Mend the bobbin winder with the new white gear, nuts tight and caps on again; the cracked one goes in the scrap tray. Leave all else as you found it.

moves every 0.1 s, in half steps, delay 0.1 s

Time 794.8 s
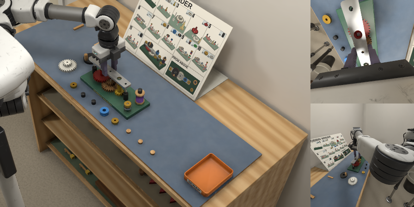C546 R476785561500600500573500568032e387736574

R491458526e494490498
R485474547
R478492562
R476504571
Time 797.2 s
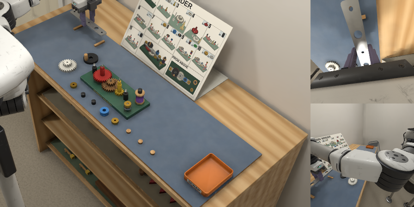C546 R449791636500600500573500568032e385740573

R500542500
R500534497
R500530497
R500524500
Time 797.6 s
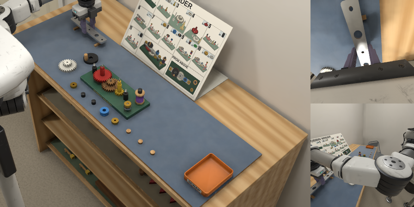C546 R449800636500600500573500568032e384744573

R500516500
R500508500
hold
hold
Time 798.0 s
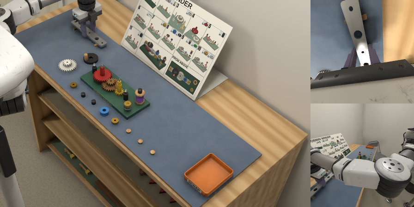C546 R449803636500600500573500568032e384746573

hold
R500502500
R500504503
R500506503
R500504500
hold
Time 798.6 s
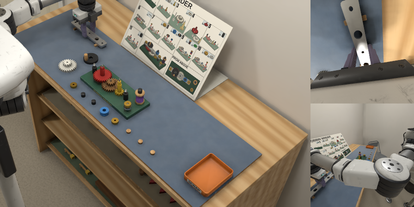C546 R449804637500600500573500568032e385747573

hold
hold
R500500500500500500514
R500500500500500500512
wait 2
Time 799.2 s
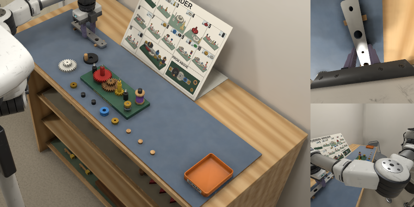C546 R449804637500600500573500568033e384747573

hold
hold
hold
hold
R500486500
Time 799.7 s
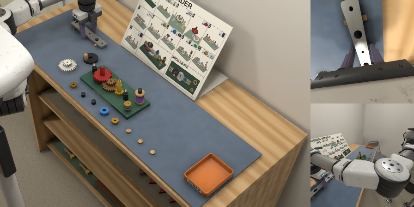C546 R449804637500600500573500568044e384747573

R500472500
R502460501
R502452501
R500442500e504478501
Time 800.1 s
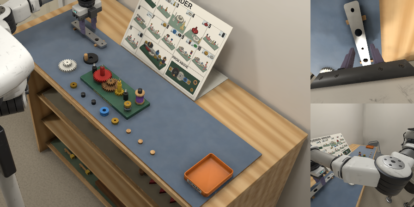C546 R449798637500600500573500568044e385744573

R499436494500500500503
R504434483
R511436465500500500496
R513456443
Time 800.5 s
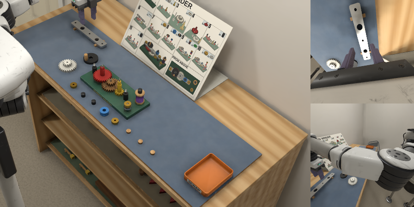C546 R450784634500600500573499568045e384739573

R517476429
R520490421
R524498419499500502494
R526502421
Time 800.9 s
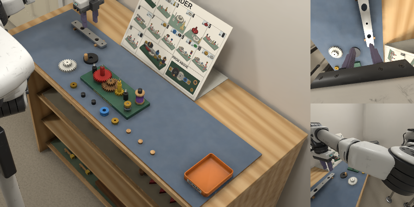C546 R454779619500600501573499568034e379736571

R525502422498500499497
R523502421498500499500
R522500422
R521498424e497504500
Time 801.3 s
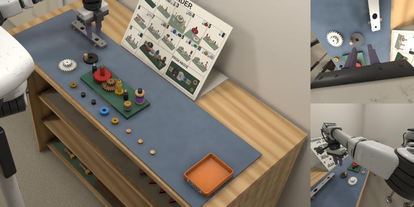C546 R459779602500600501573499568031e376736570

R521496427
R522496425
R523498424
R523500424
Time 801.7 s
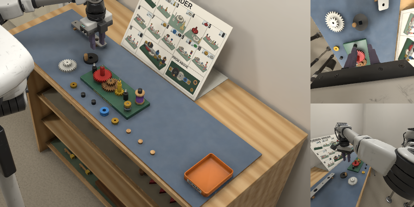C546 R464779586500600501573499568031e376736570

R521502427
R517508434
R514518445
R508532465
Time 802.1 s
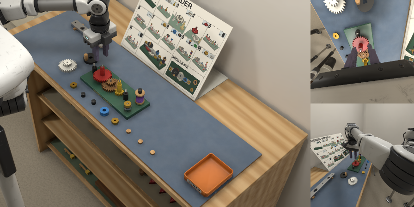C546 R468780571500600501573500568031e379735571

R504544485
R501546496
R500540497
R500534500
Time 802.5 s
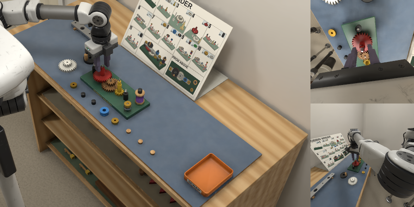C546 R469789568500600500573500568031e379738572

R502528501
R500522500
R498514499
R499508502
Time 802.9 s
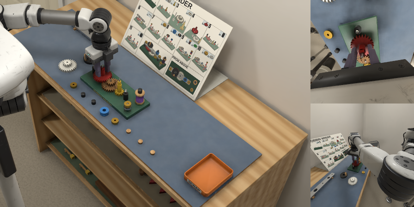C546 R469794568500600500573500568031e379741572

hold
hold
hold
R500500500500500500496
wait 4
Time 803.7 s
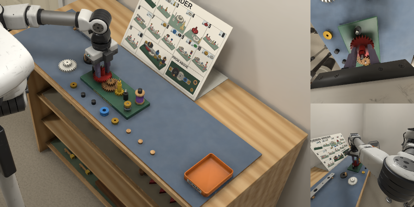C546 R469795568500600500573500568031e379742572

R500500500500500500497
hold
R500500500500500500496
hold
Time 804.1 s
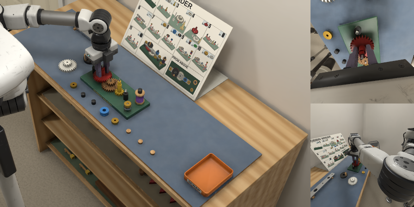C546 R469795568500600500573500568024e379742572

R500500500500500500496
hold
R500498500500500500496
hold
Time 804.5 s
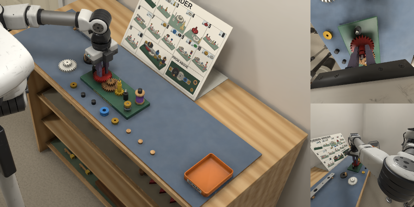C546 R469795568500600500573500568018e379742572

R500500500500500500496
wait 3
R500498500
R500494500
R500492500
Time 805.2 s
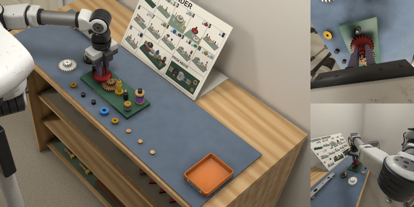C546 R469795568500600500573500568017e379742572

R499492502
R500490500
R500488500
R500486500
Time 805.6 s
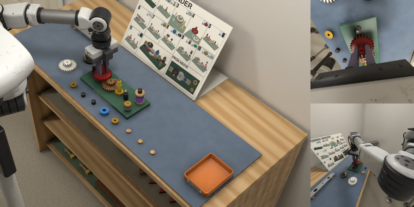C546 R469793568500600500573500568017e379741572

R500484500
R501482498
R501478498
R500476500e503492500
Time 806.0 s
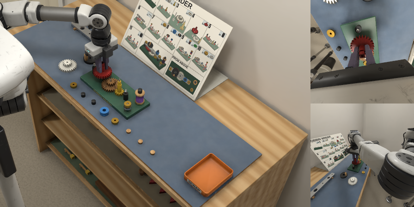C546 R469789568500600500573500568017e379739572

R498476499
R500476500
R503474500
R501476498
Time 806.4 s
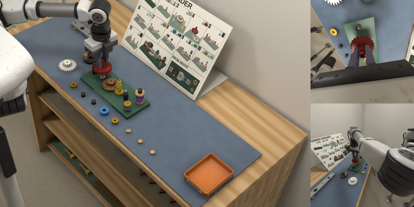C546 R469784568500600500573500568017e379737572

R500478500
R500478500
R500480500
R500488500
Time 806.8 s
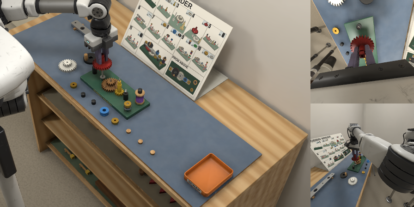C546 R469779568500600500573500568017e380735571

hold
hold
hold
R508500512
R518500522
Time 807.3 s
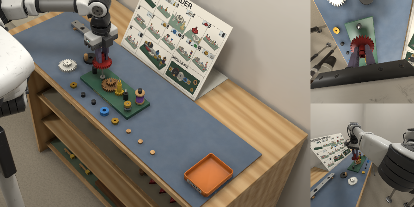C546 R469778568500600500573500568017e380734571

R526500529
R531498535
R537496540
R540498546
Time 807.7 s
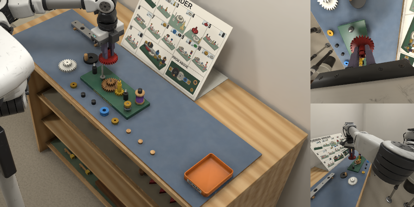C546 R475778575500600500573500568017e385734573

R543504548
R545512547
R538528536
R527544524
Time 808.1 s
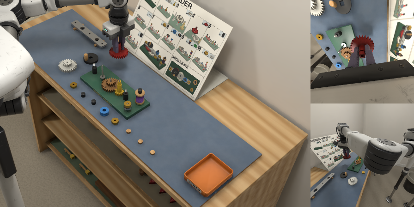C546 R484780585500600500573500568017e394734575

R511552512
R502552504
R499550502
R500546500
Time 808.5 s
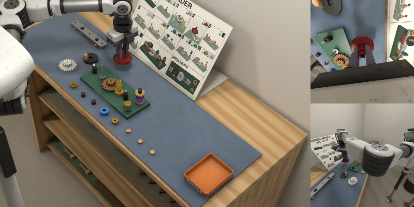C546 R486790587500600500573500568017e397738576

R501540498
R501534498e502524501
R501530498
R500524500
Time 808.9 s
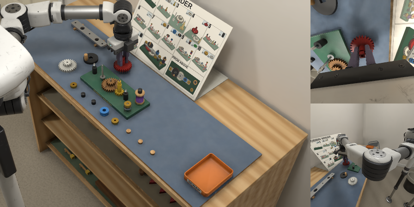C546 R487799587500600500573500568017e397743576

R500518500
R500510500
hold
R500502500
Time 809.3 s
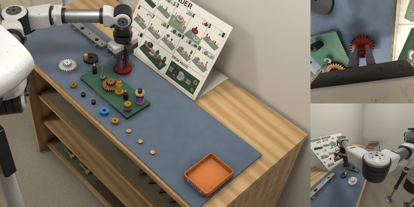C546 R487802587500600500573500568017e397746576

hold
hold
R500500500500500500515
R500500500500500500513
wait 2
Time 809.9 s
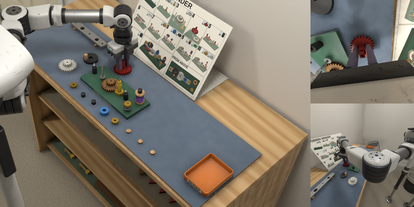C546 R487802587500600500573500568030e397746576

hold
hold
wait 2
R500486497
R500472497
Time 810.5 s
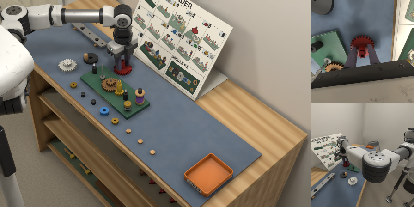C546 R487802587500600500573500568030e397746576

R500460500
R499452502
R500440500
R498434496500500500506
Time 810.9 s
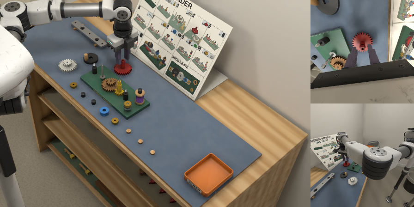C546 R487793587500600500573500568030e397742576

R492438475
R484450453500500500514
R479470434
R474486425499500502512
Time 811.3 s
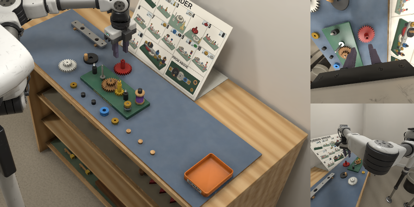C546 R485781580501600500573499568042e395735575

R474496425
R474502430
R478514438
R482528449e490520500
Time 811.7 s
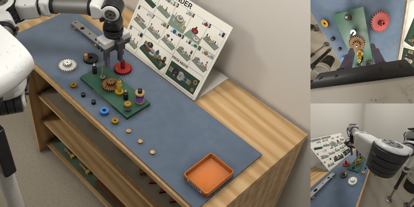C546 R479780565500600500573500568047e391733574

R490542471
R496552492500500500500
R498550499
R498544499
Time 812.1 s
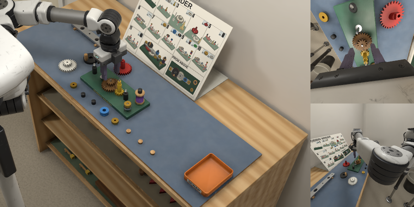C546 R477790559500600500573500568047e389738574

R499534502
R499528502
R499524502
R502518501
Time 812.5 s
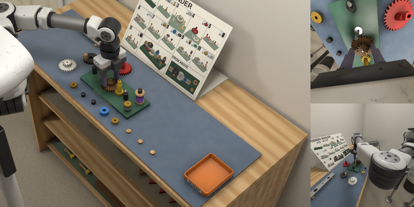C546 R477797559500600500573500568047e388742574

hold
hold
R499500502
hold
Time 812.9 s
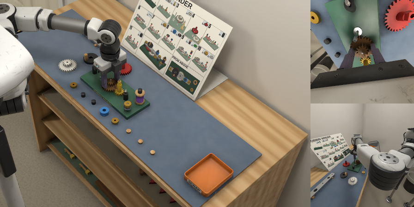C546 R477799560500600500573500568047e388743574

R500500500
hold
R501500498500500500496
R503500497
hold
R501500498500500500496
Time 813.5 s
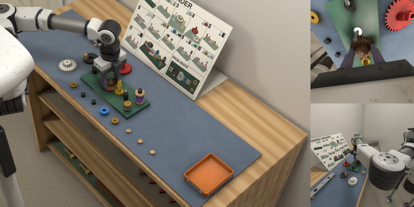C546 R477799559500600500573500568043e388743574

hold
R500500500500500500496
hold
R500500500500500500496
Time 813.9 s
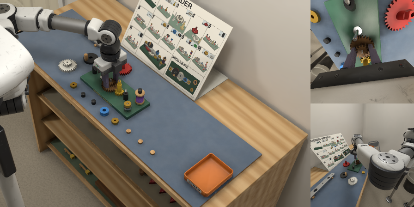C546 R477799559500600500573500568035e388743574

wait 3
R500500500500500500496
hold
hold
R500498500
R500494500
R500492500
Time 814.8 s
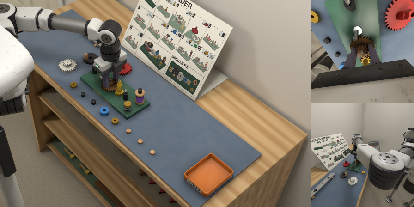C546 R477798559500600500573500568033e388743574

R500492500
R500490500
R501488498
R501486498
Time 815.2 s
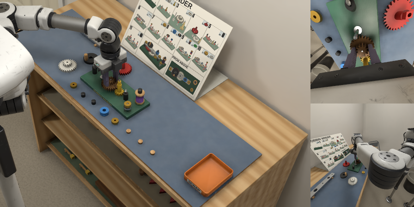C546 R477796559500600500573500568033e388742574

R500484500
R500482500
R498480499
R498480499
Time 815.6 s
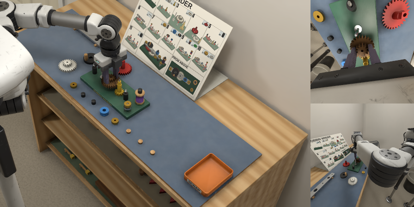C546 R478793559500600500573500568033e389740574

R500480500
R501480498
R501482498
R500488500
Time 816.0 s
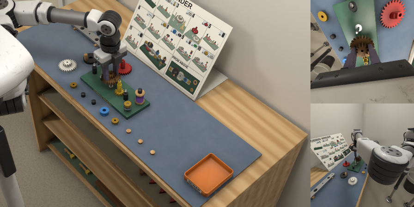C546 R478789559500600500573500568033e389738574

R500496500
hold
hold
R500486500
R500470500
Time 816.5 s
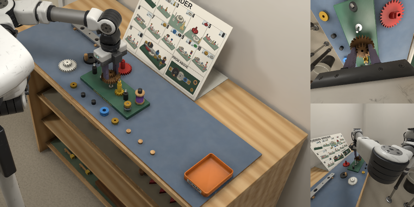C546 R478788559500600500573500568033e389737574

R500454500
R501448498
R513448487
R526456472
